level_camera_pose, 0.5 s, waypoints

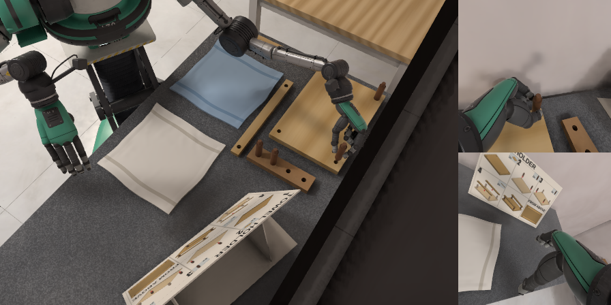R -367 864 528, 0 100 0, 46 0 -89, 96, tips 15 -12 123, 21 106 124, 4 106 125, -13 107 122, -28 104 102. L 305 995 596, -32 76 -56, -87 1 50, 6, tips 15 -32 124, 16 -61 125, 7 -45 62, -10 -42 56, -22 -42 51. Base. Camera 1077, 0 86 51, 100 0 0
R408716382500600500546500411096t500500500i500500500m500500500r500500500l500500500 L576749399468576444413501550006t500500500i500500500m500500500r500500500l500500500 B500500500

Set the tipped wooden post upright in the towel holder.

L576751399469576443413502550000t501491498i502509497m500500501
